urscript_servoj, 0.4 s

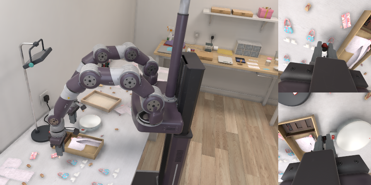R joints -18 52 26 68 0 33 35, 505 -40 103, 0 -1 -100, -28 -96 0, 11. L joints 5 44 33 72 0 31 -9, 502 231 112, 0 0 -100, -7 -100 0, 18. Torso joints 755. Base. Camera 171 1071 986, -5 -86 -51, -100 1 7
servoj([-0.3223, 0.9049, 0.4596, 1.1938, -0.0082, 0.5789, 0.6114]) # right
rq_move(224) # right
servoj([0.0913, 0.7749, 0.5706, 1.2612, 0.0024, 0.5334, -0.1629]) # left
rq_move(207) # left
set_torso([0.755])
set_base([0.000, 0.000, 0.0000])

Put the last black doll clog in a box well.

servoj([-0.3192, 0.9008, 0.4624, 1.1984, -0.0050, 0.5744, 0.6059]) # right
rq_move(234) # right
servoj([0.0878, 0.7709, 0.5722, 1.2649, -0.0013, 0.5313, -0.1564]) # left
rq_move(213) # left
set_base([0.025, 0.044, 0.0000])
